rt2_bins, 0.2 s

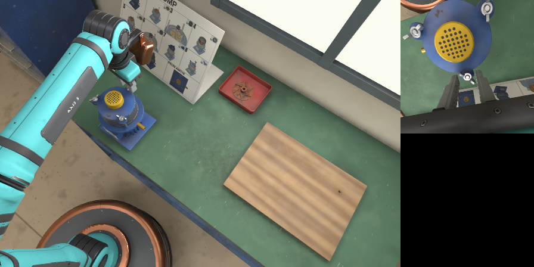R 600 -51 196, 0 0 -100, 39 92 0, 31. Camera 226 -367 922, 36 8 -93, 27 -96 2

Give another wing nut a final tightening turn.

0 128 128 126 128 128 128 184
